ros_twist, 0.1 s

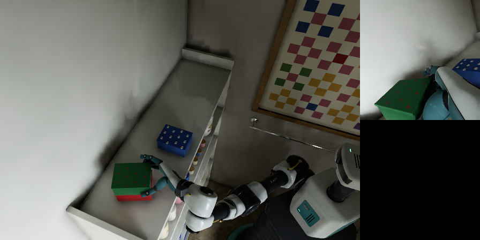R 689 -275 1513, 84 -36 -41, -28 -93 24, 96, tips 10 -10 123, 21 117 117, 3 93 125, -14 89 122, -28 93 108. Camera 738 143 2274, -26 -60 -75, -92 39 1

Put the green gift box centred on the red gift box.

twist: {linear: {x: 0.000, y: 0.000, z: 0.000}, angular: {x: 0.00, y: 0.00, z: 0.00}}
gripper: {position: 0.096}
thumb: {thumb_x: 0.000, thumb_y: -0.032, thumb_z: 0.000}
index: {index_x: -0.001, index_y: 0.020, index_z: -0.010}
middle: {middle_x: 0.000, middle_y: 0.032, middle_z: 0.000}
ring: {ring_x: -0.009, ring_y: 0.024, ring_z: 0.000}
little: {little_x: -0.005, little_y: 0.011, little_z: -0.004}
